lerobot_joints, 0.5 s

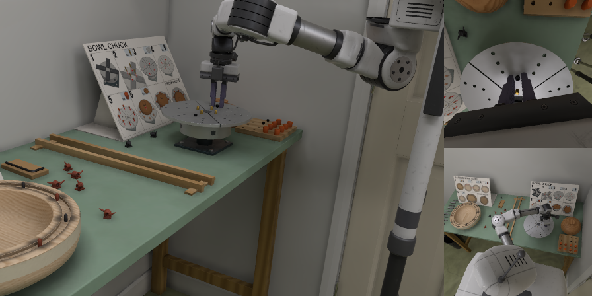R joints -46 106 97 108 -103 -79 -165, 712 -69 119, 0 0 -100, -97 -24 0, 15. Torso joints 669. Base. Camera 92 1239 468, 39 -86 -32, -90 -44 8
{"j1.pos": -45.5, "j2.pos": 105.8, "j3.pos": 96.6, "j4.pos": 108.4, "j5.pos": -103.2, "j6.pos": -79.1, "j7.pos": -164.8, "grip.pos": 14, "t1.pos": 668.6, "forward.pos": 0.0, "left.pos": 0.0, "turn_left.pos": 0.0}

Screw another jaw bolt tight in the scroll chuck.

{"j1.pos": -45.5, "j2.pos": 105.8, "j3.pos": 96.5, "j4.pos": 108.4, "j5.pos": -103.1, "j6.pos": -79.2, "j7.pos": -164.5, "grip.pos": 0, "t1.pos": 668.6, "forward.pos": 0.0, "left.pos": 0.0, "turn_left.pos": 0.0}
